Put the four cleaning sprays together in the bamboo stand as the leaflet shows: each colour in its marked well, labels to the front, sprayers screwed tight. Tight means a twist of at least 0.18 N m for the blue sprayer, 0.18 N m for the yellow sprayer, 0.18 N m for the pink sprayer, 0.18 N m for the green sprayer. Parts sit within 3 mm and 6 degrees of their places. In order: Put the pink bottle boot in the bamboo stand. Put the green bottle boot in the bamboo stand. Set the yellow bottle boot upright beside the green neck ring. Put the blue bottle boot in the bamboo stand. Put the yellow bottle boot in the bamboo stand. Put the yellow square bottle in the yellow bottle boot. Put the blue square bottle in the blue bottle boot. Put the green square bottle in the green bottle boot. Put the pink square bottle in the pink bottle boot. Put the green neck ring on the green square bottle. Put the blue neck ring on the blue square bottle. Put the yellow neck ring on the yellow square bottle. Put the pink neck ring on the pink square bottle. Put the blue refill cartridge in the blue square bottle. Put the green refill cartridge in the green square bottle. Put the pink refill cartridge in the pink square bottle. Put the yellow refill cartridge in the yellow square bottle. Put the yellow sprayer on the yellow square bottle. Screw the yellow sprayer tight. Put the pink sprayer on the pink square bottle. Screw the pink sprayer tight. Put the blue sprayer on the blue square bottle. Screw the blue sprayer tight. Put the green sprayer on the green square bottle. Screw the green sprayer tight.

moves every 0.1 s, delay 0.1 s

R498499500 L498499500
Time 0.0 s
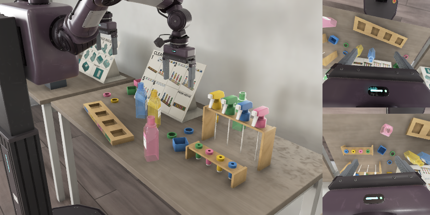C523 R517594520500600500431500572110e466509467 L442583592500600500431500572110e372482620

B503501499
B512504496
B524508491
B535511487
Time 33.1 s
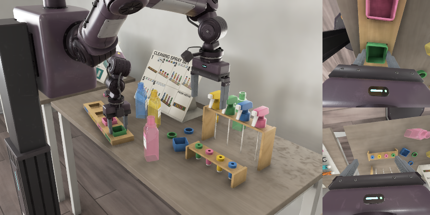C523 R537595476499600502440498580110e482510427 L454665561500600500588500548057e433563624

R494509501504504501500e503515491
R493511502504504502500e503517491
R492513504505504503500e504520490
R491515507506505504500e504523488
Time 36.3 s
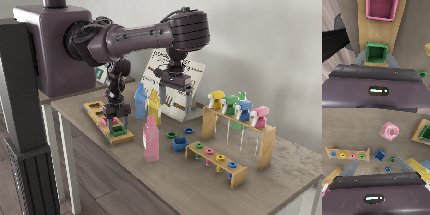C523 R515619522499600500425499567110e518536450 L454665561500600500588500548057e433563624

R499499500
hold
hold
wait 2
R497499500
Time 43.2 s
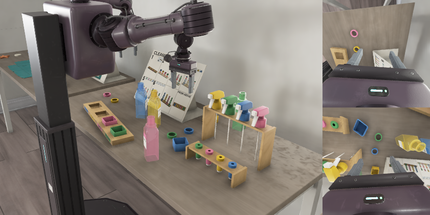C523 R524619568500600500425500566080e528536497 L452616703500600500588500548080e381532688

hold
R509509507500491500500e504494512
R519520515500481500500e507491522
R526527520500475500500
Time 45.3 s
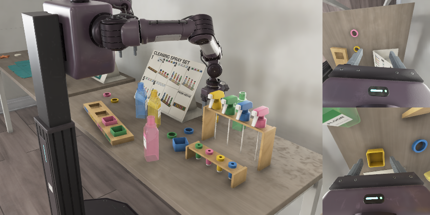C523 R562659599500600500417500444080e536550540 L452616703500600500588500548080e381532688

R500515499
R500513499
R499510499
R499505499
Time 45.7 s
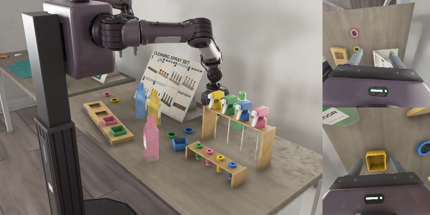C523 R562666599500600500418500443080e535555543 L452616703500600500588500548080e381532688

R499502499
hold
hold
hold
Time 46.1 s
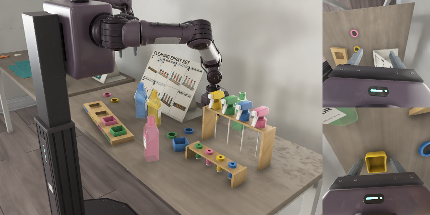C523 R562667599500600500418500443080e535555543 L452616703500600500588500548080e381532688

R499499499501500500474
hold
hold
hold
R500499499
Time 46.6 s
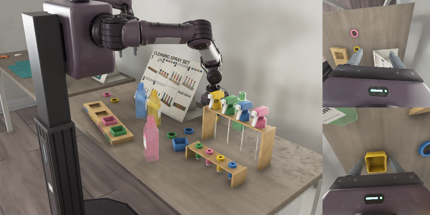C523 R562667599500600501418500443062e535555542 L452616703500600500588500548080e381532688

hold
R499492499500500500495
R499478498
R496465496
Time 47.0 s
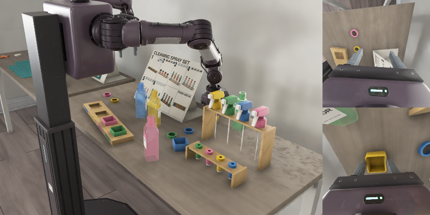C523 R562665599500600500418500443057e536553541 L452616703500600500588500548080e381532688

R491457491
R488453488e500472481
R487453487500501500500
R486453488
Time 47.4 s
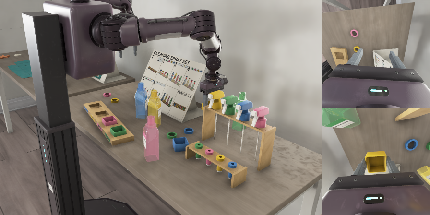C523 R559648596500600501418501443057e536544533 L452616703500600500588500548080e381532688

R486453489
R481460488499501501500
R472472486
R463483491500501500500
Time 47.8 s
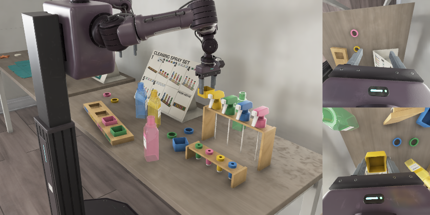C523 R552628592501600501417501445057e535535523 L452616703500600500588500548080e381532688

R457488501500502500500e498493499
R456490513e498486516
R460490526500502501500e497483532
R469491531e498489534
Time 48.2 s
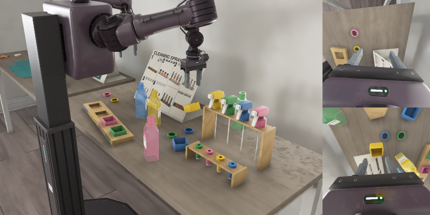C523 R533621593501600501415501447052e533529525 L452616703500600500588500548080e381532688

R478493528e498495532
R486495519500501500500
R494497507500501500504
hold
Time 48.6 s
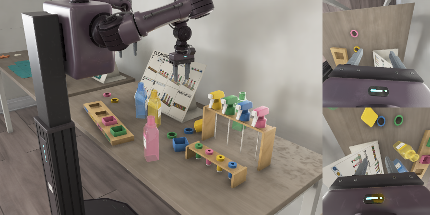C523 R524619605501600500414501448052e532527534 L452616703500600500588500548080e381532688

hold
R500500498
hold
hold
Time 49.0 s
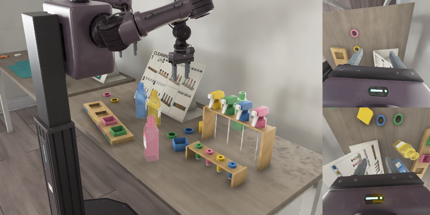C523 R524619604500600500414501448056e532527534 L452616703500600500588500548080e381532688

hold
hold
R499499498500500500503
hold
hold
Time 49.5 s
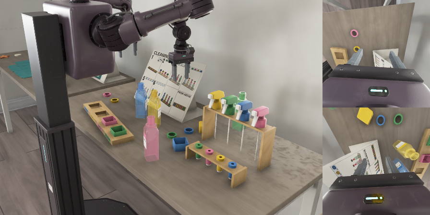C523 R524619604500600500414500448058e532527534 L452616703500600500588500548080e381532688

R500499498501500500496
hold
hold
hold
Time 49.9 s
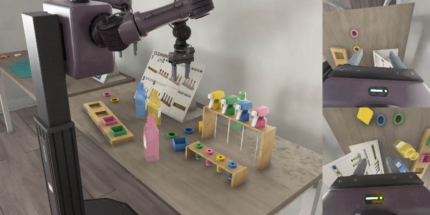C523 R524619604500600501414501448054e532527533 L452616703500600500588500548080e381532688

hold
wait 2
B497497500
B489489500
B478478500
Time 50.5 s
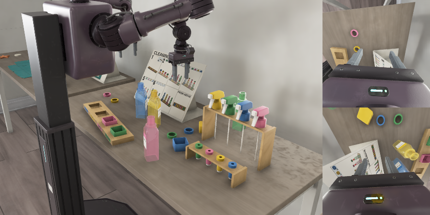C523 R524619604500600501414501448054e532527533 L452616702500600500588500548080e381532687

B469469500
B464464500
B463464499
B467468499
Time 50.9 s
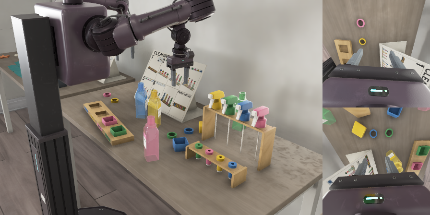C523 R522618582501600501414501448054e530527514 L450615681500600500588500548080e379532670

B476476500
B488487501
hold
R499500505499500500500
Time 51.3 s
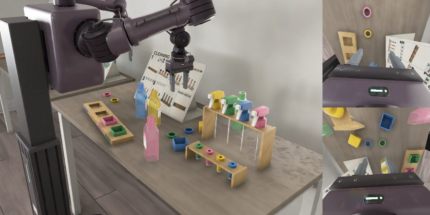C523 R521619570500600501414501448054e528527500 L449616669500600500588500548080e378532654

hold
hold
hold
hold
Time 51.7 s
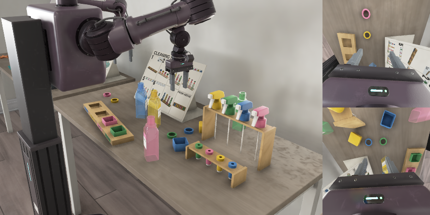C523 R520619572500600500414500448054e528527501 L448616671500600500588500548080e378532655

hold
R501501500
hold
hold
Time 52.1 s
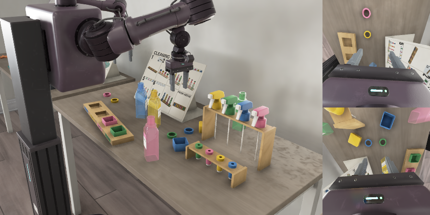C523 R520619571500600501414500448054e528527500 L449616670500600500588500548080e378532655

R509501490494491496525e495488510
R520504482489482491500e490481521
R531506485486475487500e489485529
R539508493485471485500e489491535
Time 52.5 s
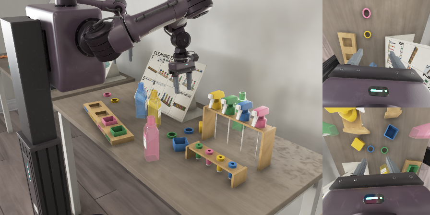C523 R527620567510599490426501433066e526522504 L448616670500600500588500548080e378532655

R541508507486469482500e487495542
R538507519488469480500e485500545
R536508525491469478500e488507538
R533511525494471479500
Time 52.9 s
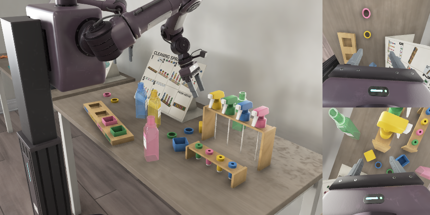C523 R547625573548586485470500405079e519521525 L448616670500600500588500548080e378532655

R523521516497480484500
R513533507499489489500e506534515
R506544502500495493500e510546511
R501551500500499496500e508552509
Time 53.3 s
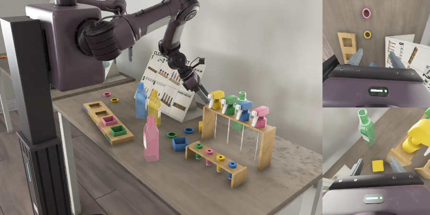C523 R554638578565575493490499400079e521533532 L448616670500600500588500548080e378532655

R499544500501500497500e503544510
R499533498501500496500e500534506
R499519498501500496500e500525505
R498510498500500497500e500518503
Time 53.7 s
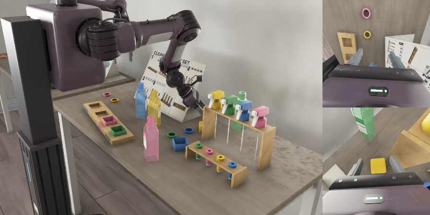C523 R554653578569572493490500400079e521549535 L448616670500600500588500548080e377532655

R499503499
hold
hold
hold
hold
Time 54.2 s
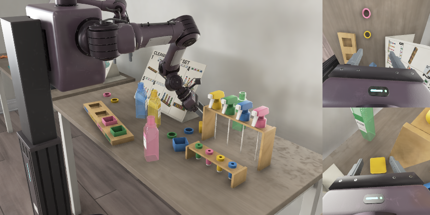C523 R554654578570571493490500400079e521551535 L448616670500600500588500548080e378532655

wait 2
R499504497
R499510496
R499517496e500518499
R499522498e501524497
